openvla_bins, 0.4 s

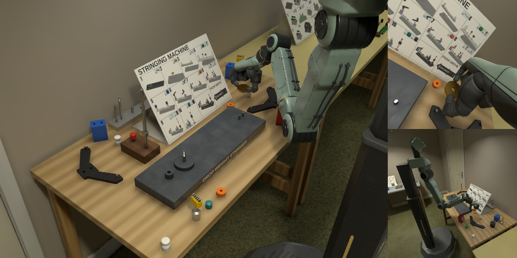R 201 -165 1581, -1 80 60, -74 -41 54, 27, tips 22 25 129, 22 87 131, 8 54 77, -13 51 67. Base. Camera 895, 1 -81 -59

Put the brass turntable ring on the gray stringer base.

119 147 96 128 122 124 26 128 128 128 128 128 128 128 128 128 128 128 128 128 128 128
